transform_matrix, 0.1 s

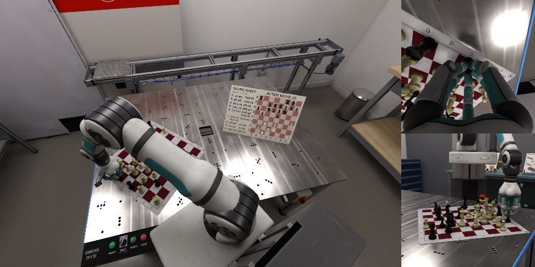R 584 272 45, 0 0 -100, 100 -4 0, 10, tips 0 -12 148, 13 -4 148, 8 11 148, -8 11 148, -12 -4 148. Base. Camera 4 145 902, 50 -36 -78, -58 -81 0
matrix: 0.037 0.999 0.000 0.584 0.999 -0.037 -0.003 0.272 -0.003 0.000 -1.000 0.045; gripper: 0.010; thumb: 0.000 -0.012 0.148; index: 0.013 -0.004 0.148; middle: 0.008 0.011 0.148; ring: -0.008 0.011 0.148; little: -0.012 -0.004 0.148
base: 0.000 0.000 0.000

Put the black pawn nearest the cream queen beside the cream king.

matrix: 0.037 0.999 -0.001 0.584 0.999 -0.037 -0.002 0.272 -0.002 -0.001 -1.000 0.047; gripper: 0.000; thumb: 0.000 -0.006 0.143; index: 0.001 0.000 0.141; middle: 0.002 0.003 0.141; ring: -0.001 0.001 0.141; little: 0.000 0.000 0.141
